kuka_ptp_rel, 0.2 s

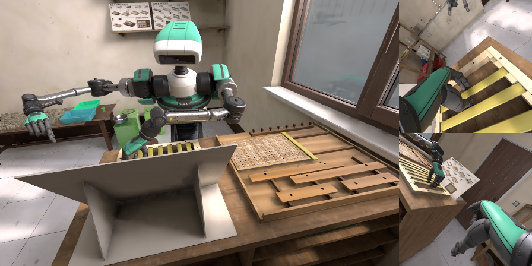R joints 114 115 -91 86 151 -71 -77, 413 -556 112, 38 30 -88, 69 54 48, 72, tips 15 -12 123, 15 105 124, 6 44 74, -10 40 66, -21 39 60. L joints 98 4 -78 79 83 -61 -12, 516 -201 27, 3 -3 -100, -12 99 -3, 25, tips 15 -27 124, 24 -67 125, 6 -67 126, -10 -41 63, -22 -40 57. Torso joints 107. Base. Camera 1102 19 476, -87 5 -49, 9 100 -4

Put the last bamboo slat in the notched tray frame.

R: GRIP(71.6)
L: PTP_REL {A1 1.28, A2 -0.26, A3 1.16, A4 -0.10, A5 0.77, A6 -1.49, A7 0.32}
L: GRIP(25.2)
L: SET_ring({ring_x 0.0, ring_y 0.0, ring_z 1.1})
L: SET_little({little_x -0.1, little_y -0.2, little_z 1.3})
